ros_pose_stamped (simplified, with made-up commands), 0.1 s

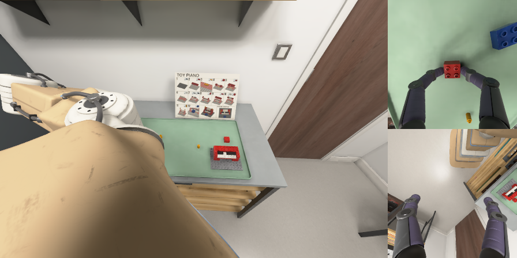R 282 -200 420, 0 0 -100, 0 100 0, 126, tips 0 -74 146, 0 74 147. L -13 646 23, 0 0 -100, 41 91 0, 30, tips 0 23 146, 0 -23 146. Base. Head 58 46. Camera 57 71 615, 37 59 -72, 84 -54 0
right_pose: {position: {x: 0.2818, y: -0.1996, z: 0.4196}, orientation: {x: 0.000, y: -1.000, z: 0.000, w: 0.001}}
right_gripper: {position: 0.1261}
right_thumb: {thumb_x: 0.0000, thumb_y: -0.0744, thumb_z: 0.1461}
right_index: {index_x: 0.0000, index_y: 0.0736, index_z: 0.1467}
left_pose: {position: {x: -0.0132, y: 0.6460, z: 0.0230}, orientation: {x: -0.212, y: -0.977, z: 0.000, w: 0.000}}
left_gripper: {position: 0.0300}
left_thumb: {thumb_x: 0.0000, thumb_y: 0.0233, thumb_z: 0.1458}
left_index: {index_x: 0.0000, index_y: -0.0233, index_z: 0.1463}
base: {forward: 0.0000, left: 0.0000, turn_left: 0.000}
head: {pan: 1.006, tilt: 0.800}

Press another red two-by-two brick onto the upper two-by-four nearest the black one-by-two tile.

left_pose: {position: {x: -0.0129, y: 0.6461, z: 0.0239}, orientation: {x: -0.212, y: -0.977, z: 0.000, w: 0.000}}
left_gripper: {position: 0.0143}
left_thumb: {thumb_x: 0.0000, thumb_y: 0.0212, thumb_z: 0.1457}
left_index: {index_x: 0.0000, index_y: -0.0196, index_z: 0.1459}
